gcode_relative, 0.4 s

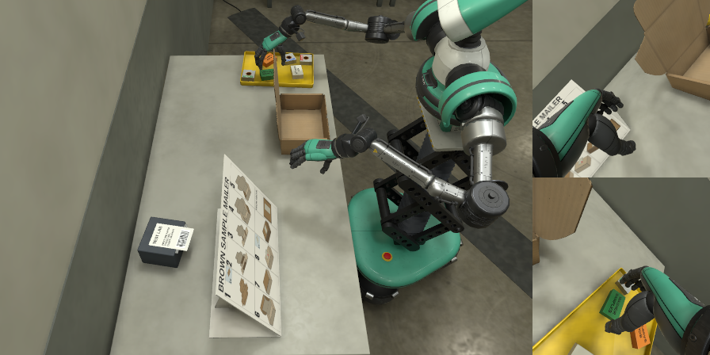R 600 -357 78, 1 1 -100, 97 24 1, 80, tips 15 -1 125, 21 94 126, 4 95 126, -13 95 122, -28 96 107. L 490 262 174, 18 -7 -98, -92 34 -19, 69, tips 14 -5 124, 21 -89 125, 4 -89 125, -12 -90 122, -28 -91 108. Base. Camera 618 1160 1208, 0 -63 -77, -100 0 0

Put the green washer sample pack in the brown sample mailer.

T1 G91 G1 X1.3 Y0.0 Z-6.5 A-0.1 B0.4 C0.7 S80.6
T2 G91 G1 X0.0 Y0.0 Z0.0 A0.0 B0.0 C0.0 S69.7
